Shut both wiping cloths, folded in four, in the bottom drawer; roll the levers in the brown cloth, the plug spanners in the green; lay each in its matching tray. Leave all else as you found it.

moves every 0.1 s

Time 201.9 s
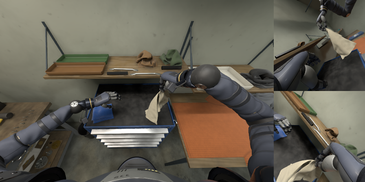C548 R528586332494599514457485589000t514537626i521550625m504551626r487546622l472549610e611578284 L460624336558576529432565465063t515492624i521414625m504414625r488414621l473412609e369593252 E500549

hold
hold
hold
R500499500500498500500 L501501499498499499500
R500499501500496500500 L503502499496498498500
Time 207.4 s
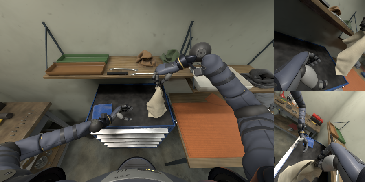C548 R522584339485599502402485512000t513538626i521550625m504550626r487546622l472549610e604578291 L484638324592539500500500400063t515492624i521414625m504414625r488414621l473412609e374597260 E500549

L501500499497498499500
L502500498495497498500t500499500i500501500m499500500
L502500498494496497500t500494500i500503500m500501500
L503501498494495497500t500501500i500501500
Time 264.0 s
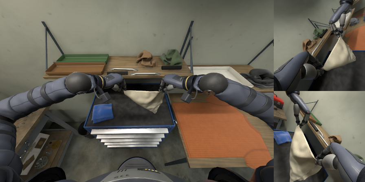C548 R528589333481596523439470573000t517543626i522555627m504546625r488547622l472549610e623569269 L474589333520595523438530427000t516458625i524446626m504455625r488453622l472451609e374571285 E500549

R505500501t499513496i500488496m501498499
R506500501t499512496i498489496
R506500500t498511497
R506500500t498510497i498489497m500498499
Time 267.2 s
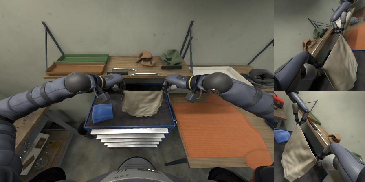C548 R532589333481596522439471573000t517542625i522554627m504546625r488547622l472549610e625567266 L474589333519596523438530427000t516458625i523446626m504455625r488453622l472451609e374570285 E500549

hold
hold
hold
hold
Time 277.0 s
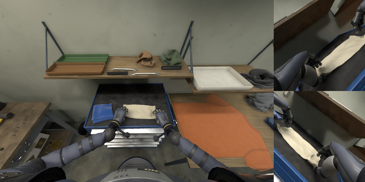C548 R529662331484583554476444579032t515524624i521570626m504570626r487570622l472573609e598617229 L472663336516583554476556421031t515476624i521430625m504430625r487430621l472427609e391617249 E500549

R501498496 L499498496
R502496491 L498496492
R504493488 L497492488
R506490487 L496488486
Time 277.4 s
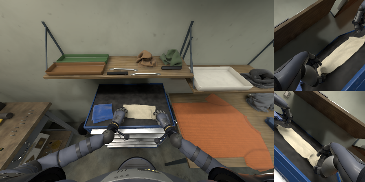C548 R531660327484583554476444579032t515524624i521570626m504570626r487570622l472573609e599615227 L471660332517583554476556421031t515476624i521430625m504430625r487430621l472427609e389616248 E500549

R507486488 L493484486e486490496
R508482490 L492481488
R509480492 L491480491
R509479494 L490480492
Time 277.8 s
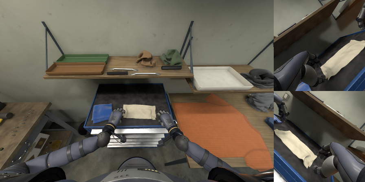C548 R534652323484583554476444579032t515524624i521570626m504570626r487570622l472573609e606610224 L467652327517583554476556421031t515476624i521430625m504430625r487430621l472427609e383611246 E500549

R509479495e517483501 L488480494
R509479495e517482503 L487480496
R509481496e515484502 L487481498
R508483498e513486502 L488483500
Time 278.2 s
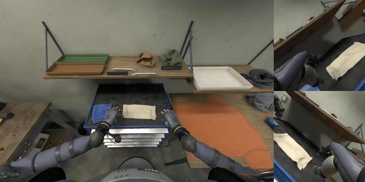C548 R538644321484583554476444579032t515524624i521570626m504570626r487570622l472573609e612603225 L462643325516583554476556421031t515476624i521430625m504430625r487430621l472427609e377605245 E500549

R506485499e510488502 L490487501
R505488499e508490502 L492490501
Re504495501
R501499500 L499498500
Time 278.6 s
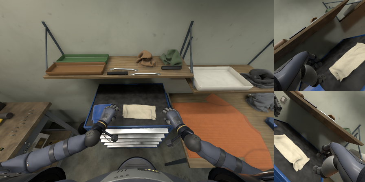C548 R540640320484583554476444579032t515524624i521570626m504570626r487570622l472573609e616599226 L459640326516583554476556421031t515476624i521430625m504430625r487430621l472427609e373601245 E500549

hold
hold
L494501502500502501500t500503500i500497500m500497500r500497500l500497500
L488502504499505501500
L482502507498508501500m500498500
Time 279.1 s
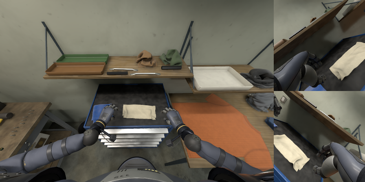C548 R540640321484583554476444579032t515524624i521570626m504570626r487570622l472573609e616599226 L457640327517583553473555421035t515478624i521428625m504427625r487427621l472425609e371598245 E500549

L477502509497510502500
L474503510496511502500
L473503511495512502500
L472503511495512503500
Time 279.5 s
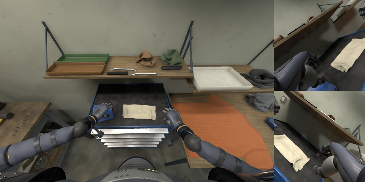C548 R540640321484583554476444579032t515524624i521570626m504570626r487570622l472573609e616599226 L447642330523587545458550424037t515479624i521427625m504427625r487427621l472425609e364585247 E500549

L473504511496513503500
L474505510496513503500
L475505509496512502500
L476505509496512502500
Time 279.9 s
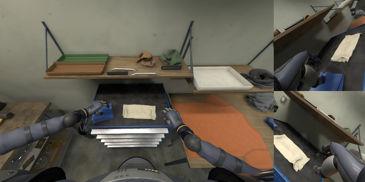C548 R540640320484583554476444579032t515524624i521570626m504570626r487570622l472573609e616599226 L435644335526590535443544431037t515479624i521427625m504427625r487427621l472425609e360575250 E500549

L478506507496513503500
L479505507497513503500
L480506506497512503500
L481508504497512504500
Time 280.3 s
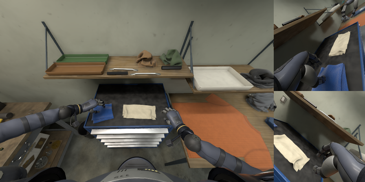C548 R540640320484583554476444579032t515524624i521570626m504570626r487570622l472573609e616599226 L427646337528592526430539440037t515479624i521427625m504427625r487427621l472425609e359568256 E500549

L483508504498513504500
L484509504498513504500
L484508504498513504500
L484508505498513504500
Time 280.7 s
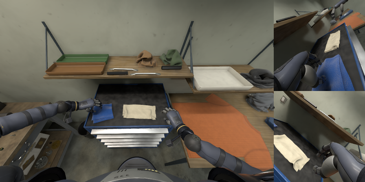C548 R540640320484583554476444579032t515524624i521570626m504570626r487570622l472573609e616599226 L419650339527595517416532455037t515479624i521427625m504427625r487427621l472425609e361569261 E500549

L485508505498513503500
L487509504498513503500
L487509503498512504500
L489508503498511504500
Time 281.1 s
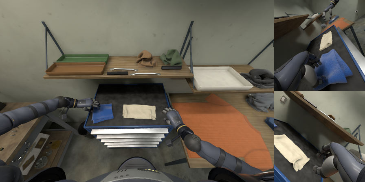C548 R540640320484583554476444579032t515524624i521570626m504570626r487570622l472573609e616599226 L413654340525596509408526471037t515479624i521427625m504427625r487427621l472425609e364571267 E500549

L491508503498510503500
L494507502499509503500
L496505501499507502500
L498502500
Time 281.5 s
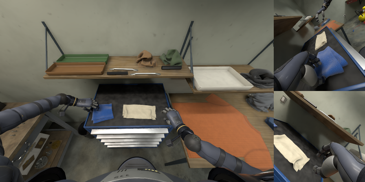C548 R540640320484583554476444579032t515524624i521570626m504570626r487570622l472573609e616599226 L410657341522597504404522483037t515479624i521427625m504427625r487427621l472425609e367574273 E500549

hold
hold
hold
L500502500
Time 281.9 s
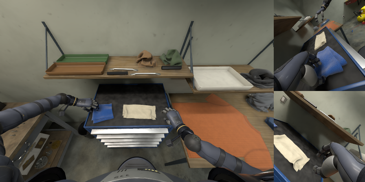C548 R540640321484583554476444579032t515524624i521570626m504570626r487570622l472573609e616599226 L409657341522598504404522484037t515479624i521427625m504427625r487427621l472425609e367574273 E500549

L501505500
L501508500
L500510500
L500510499
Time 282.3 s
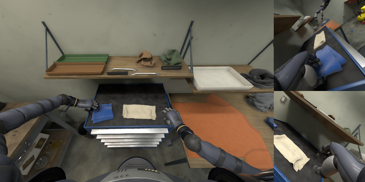C548 R540640320484583554476444579032t515524624i521570626m504570626r487570622l472573609e616599226 L409660341522598504404522484037t515479624i521427625m504427625r487427621l472425609e368575274 E500549

L500510500
L500508500500500501500
L501506500
hold
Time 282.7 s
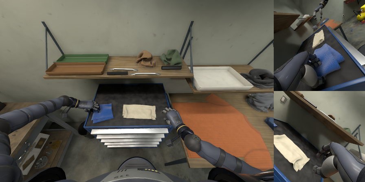C548 R540640320484583554476444579032t515524624i521570626m504570626r487570622l472573609e616599226 L410664341521598504404521484037t515479624i521427625m504427625r487427621l472425609e370577275 E500549

L500501499
hold
Lt500501500
hold
L500501500
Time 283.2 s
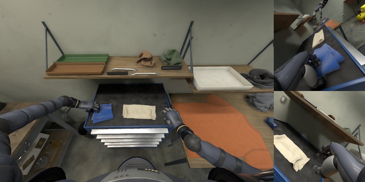C548 R540640320484583554476444579032t515524624i521570626m504570626r487570622l472573609e616599226 L410664341521598504404521484038t515480624i521427625m504427625r487427621l472425609e370577275 E500549

L500502500
hold
L500502500
hold
